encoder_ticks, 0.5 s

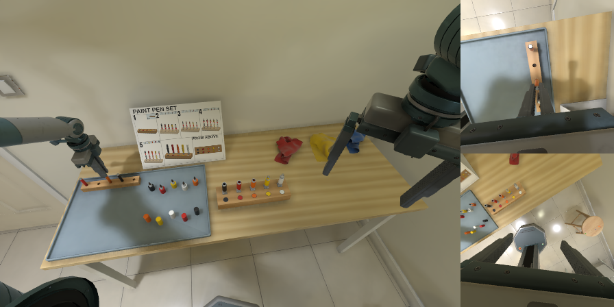R joints 100 47 -73 137 -67 101 -66, 394 -198 488, -1 0 -100, -34 -94 0, 128. L joints 82 67 -120 70 101 -53 -70, 541 654 105, 0 0 -100, 94 33 0, 11. Torso joints 891. Base. Camera 134 17 815, 65 12 -75, 19 -98 0
3190,2578,1212,3606,1285,3195,1294,128,2977,2805,680,2839,3202,1444,1248,11,891,0,0,2048

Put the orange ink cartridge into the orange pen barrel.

3190,2578,1212,3605,1284,3195,1292,128,3122,2828,672,3042,3106,1331,1448,0,891,0,0,2048
